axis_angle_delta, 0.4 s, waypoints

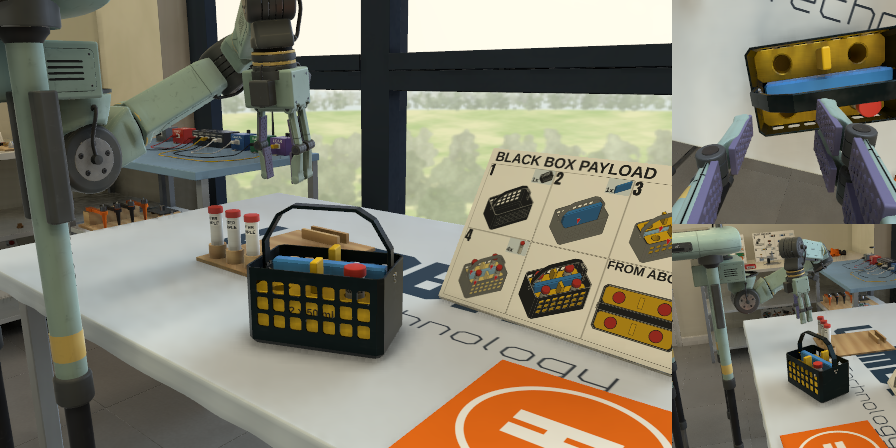R 388 -306 270, 10 2 -99, 17 -99 0, 49. Base. Camera -305 -938 414, 77 59 -24, 61 -79 -1

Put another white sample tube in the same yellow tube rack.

position: 6.8 10.6 -1.5; rotation: 0.03 0.03 -1.00 5.8
base: 0.0 0.0 0.0
